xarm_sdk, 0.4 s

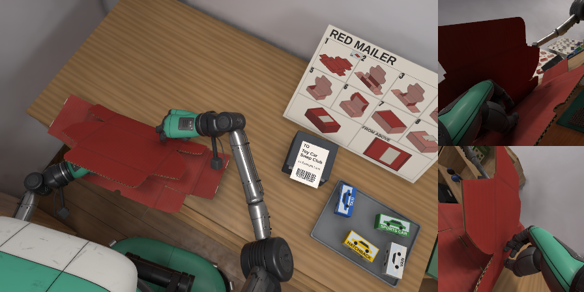R 490 48 55, 6 37 -93, -29 89 34, 8, tips 15 36 125, 26 61 127, 6 57 125, -10 40 67, -21 39 60. L 395 165 24, 57 -54 -61, -45 42 -79, 4, tips 16 -35 123, 15 -64 126, 6 -44 75, -10 -40 66, -22 -39 59. Base. Camera 190 -183 960, 33 9 -94, 32 -95 2
right.set_servo_cartesian([489.7, 48.3, 55.5, 159.7, 9.1, -165.6])
right.set_gripper_position(68)
right.move_thumb(14.8, 36.0, 124.6)
right.move_index(25.7, 60.6, 127.0)
right.move_middle(6.1, 56.9, 125.3)
right.move_ring(-9.8, 40.2, 66.6)
right.move_little(-20.9, 39.3, 59.7)
left.set_servo_cartesian([395.5, 164.6, 23.5, -127.7, 0.0, -133.4])
left.set_gripper_position(38)
left.move_thumb(16.1, -34.5, 122.8)
left.move_index(15.4, -63.7, 125.5)
left.move_middle(6.3, -43.9, 74.6)
left.move_ring(-9.7, -39.8, 65.9)
left.move_little(-21.5, -39.1, 59.4)
base.move(0.0, 0.0, 0.0)

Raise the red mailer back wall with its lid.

right.set_servo_cartesian([519.4, 43.3, 65.4, 154.4, 1.9, -173.7])
right.set_gripper_position(92)
right.move_index(26.1, 65.2, 126.8)
right.move_middle(6.1, 57.1, 125.5)
right.move_ring(-9.9, 41.0, 66.0)
right.move_little(-21.5, 39.4, 60.0)
left.set_servo_cartesian([395.5, 164.3, 9.7, -128.3, -0.3, -133.3])
left.set_gripper_position(396)
left.move_thumb(17.2, 6.1, 124.1)
left.move_index(15.2, -64.3, 125.6)
left.move_middle(6.3, -43.8, 74.6)
left.move_ring(-9.7, -39.9, 65.5)
left.move_little(-21.2, -39.3, 59.1)
base.move(0.2, 0.1, 0.0)
